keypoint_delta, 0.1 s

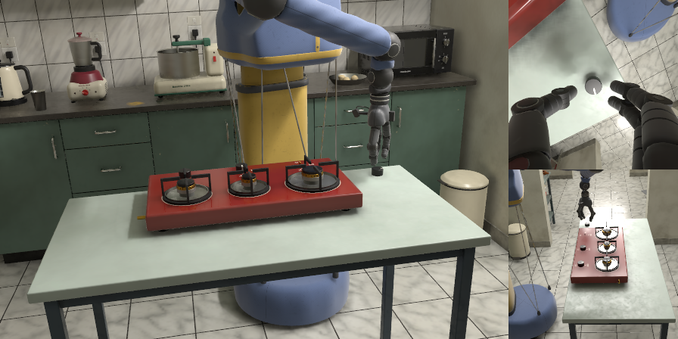R 380 565 1621, -1 100 0, 45 0 90, 56, tips 0 -40 176, 15 38 178, -15 38 178. Base. Camera 632, -2 34 94, 100 5 0

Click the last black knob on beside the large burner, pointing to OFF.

R500514500498500494503500502t500500500i500500500m500500500 B500500500
